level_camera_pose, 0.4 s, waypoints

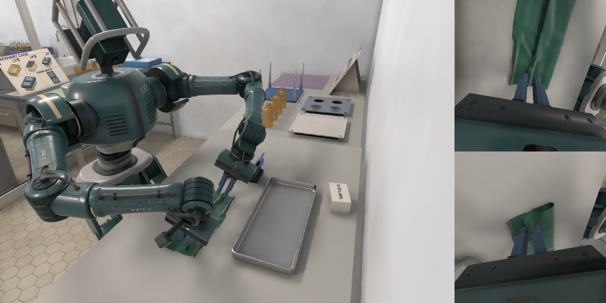R -125 531 538, -24 89 38, -84 -39 37, 13. L -39 532 726, -44 89 -8, -84 -39 38, 12. Base. Camera 1440, -2 48 88, 100 5 0
R469633384476589538416461537013 L490633431456589492416461538012 B500500500

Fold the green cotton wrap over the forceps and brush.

R469632384477590536415464538019 L490632431458590492415463537019
